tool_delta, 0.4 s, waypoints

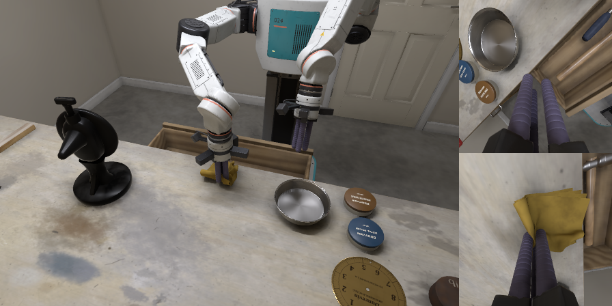R -31 610 582, 0 100 0, -21 0 98, 9. L 205 543 641, -11 93 -36, -62 22 75, 20. Camera 790, -1 66 75, 100 1 0

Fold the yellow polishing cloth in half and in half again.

R501497491500500502526 L500500500
